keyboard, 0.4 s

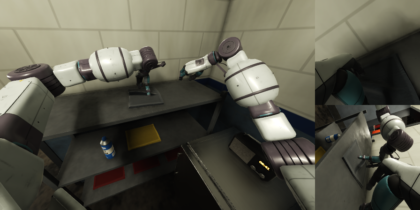R 178 217 640, -13 73 67, -99 -7 -10, 23, tips 21 28 153, 22 88 155, 9 54 93. L -98 311 671, -1 100 1, 57 1 -82, 81, tips 22 12 152, 22 -125 154, 8 -54 93. Head 25 33. Camera 1562, 0 54 84, 100 0 0

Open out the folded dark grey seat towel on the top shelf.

R> x1 L> d5 r3 w19 e11 j4 x20 thumb 0 -9 1 index 0 14 0
